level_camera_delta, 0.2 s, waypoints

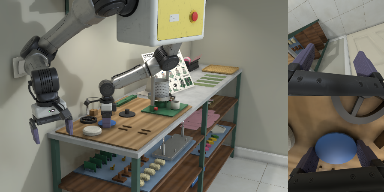R -175 642 1744, 0 100 0, -6 0 100, 89. L -276 439 1076, 7 100 6, -86 9 -50, 94. Base. Camera 668, 0 28 96, 100 -2 0

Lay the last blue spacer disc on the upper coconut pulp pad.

R500491500500500500490 B500500500
